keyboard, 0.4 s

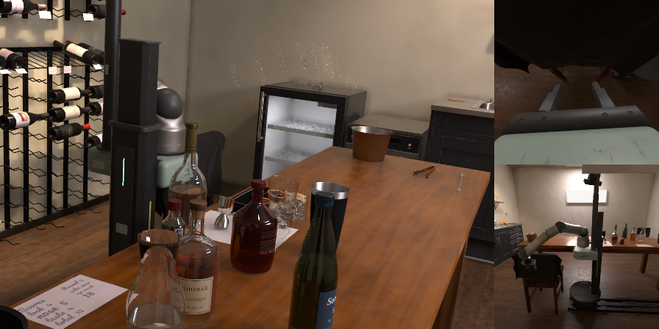R -325 619 2657, 53 83 -17, -34 3 -94, 60. Base. Camera 1331, 2 24 97, 100 -8 0

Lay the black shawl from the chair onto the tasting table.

> d25 f88 s7 k3 e5 l13
